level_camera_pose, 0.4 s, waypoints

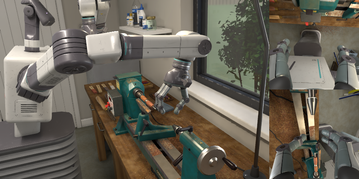R 94 361 808, -29 95 -9, -90 -31 -30, 42, tips 0 -30 145, 12 29 146, -12 29 147. L -208 223 1154, 0 100 0, 32 0 -95, 126, tips 0 75 145, 12 -74 147, -12 -74 147. Camera 660, -2 33 95, 100 8 0
R523590452471595491410469470042t500500500i500500500m500500500 L448556538500600500532500405126t500500500i500500500m500500500

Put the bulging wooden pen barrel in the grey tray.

R515590481457589486415455471042t500501500i500501501m500499499 L448556539
